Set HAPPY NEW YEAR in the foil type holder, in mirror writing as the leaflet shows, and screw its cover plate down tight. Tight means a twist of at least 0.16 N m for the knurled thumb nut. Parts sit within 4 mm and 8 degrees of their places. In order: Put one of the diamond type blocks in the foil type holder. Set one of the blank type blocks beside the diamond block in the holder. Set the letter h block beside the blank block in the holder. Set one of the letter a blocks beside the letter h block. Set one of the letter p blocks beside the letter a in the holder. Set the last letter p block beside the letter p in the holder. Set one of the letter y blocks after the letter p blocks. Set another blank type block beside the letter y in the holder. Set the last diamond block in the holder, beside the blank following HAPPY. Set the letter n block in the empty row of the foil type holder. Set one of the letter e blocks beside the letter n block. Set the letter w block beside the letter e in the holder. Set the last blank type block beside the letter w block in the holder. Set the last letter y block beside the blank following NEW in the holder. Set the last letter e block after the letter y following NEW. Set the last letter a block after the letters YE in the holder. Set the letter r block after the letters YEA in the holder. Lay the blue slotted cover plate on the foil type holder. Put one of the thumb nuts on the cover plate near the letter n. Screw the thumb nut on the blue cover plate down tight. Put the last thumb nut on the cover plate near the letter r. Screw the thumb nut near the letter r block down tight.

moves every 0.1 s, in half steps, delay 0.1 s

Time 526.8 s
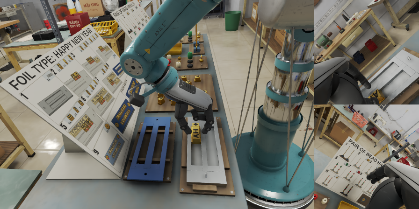C535 R521517487500600500407500537096t515488623i521606624m504606625e588517508 L517585340504600500401504512013t516472624i516434626m506456570e537491324

L498488523m500500502
L495494534m500500502
L494500545m500500502
L493502552
L495500556m500501501
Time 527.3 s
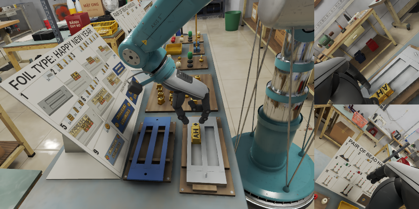C535 R521517487500600500407500537096t515488623i521606624m504606625e588517508 L516582348504600500401504512013t516472624i515434626m506456573e535492327

L495498556500500503500
L494498555
L491500556
L494500555
L495498554
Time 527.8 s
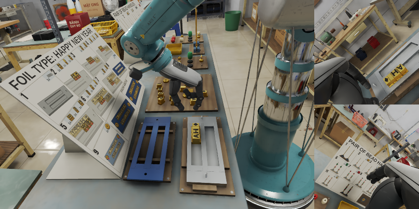C535 R521517487500600500407500537096t515488623i521606624m504606625e588517508 L514582363503600500401503512012t516472624i515434626m506457574e531495334

L496498555
L497500558e484506535
L497502558
L492500557
L491498556500500503500
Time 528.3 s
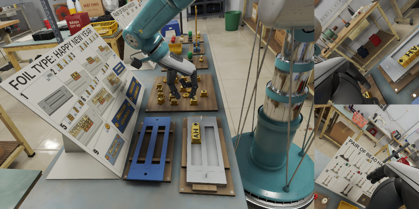C535 R521517487500600500407500537096t515488623i521606624m504606625e588517508 L513582377503600500401503512012t516472624i515434626m506457574e528497342

L491498556
L494498555
L495498554
L496500555
L496500555
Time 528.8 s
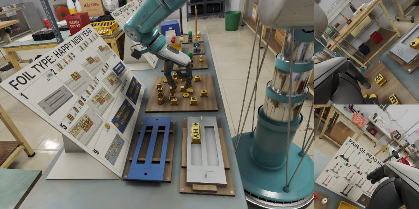C535 R521517487500600500407500537096t515488623i521606624m504606625e588517508 L511582393502600500401502512012t516472624i515434626m506457574e525500355

L494500555
L492500554499502502500
L494500555
L495502556
L494500555
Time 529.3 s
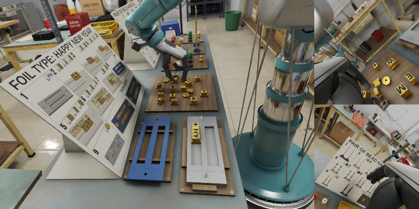C535 R521517487500600500407500537096t515488623i521606624m504606625e588517508 L510582406502600500401502513012t516472624i515434626m506457574e524501366

L490500553500500503500
L492502547
L497506540
L498514529
L498520519
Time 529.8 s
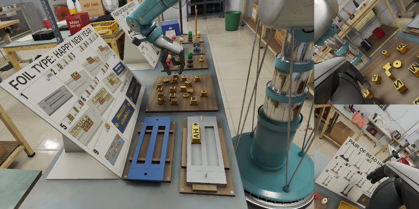C535 R521517487500600500407500537096t515488623i521606624m504606625e588517508 L508583420501600500401501512012t516472624i515434626m506457574e526503383

L500522507
L500520503
hold
hold
hold
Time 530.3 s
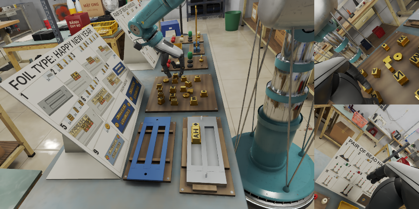C535 R521517487500600500407500537096t515488623i521606624m504606625e588517508 L508587422500600500401501513012t516472624i515434626m506457574e528504388

hold
L500504500
L499508502
L499510502
L497512500
L497512500
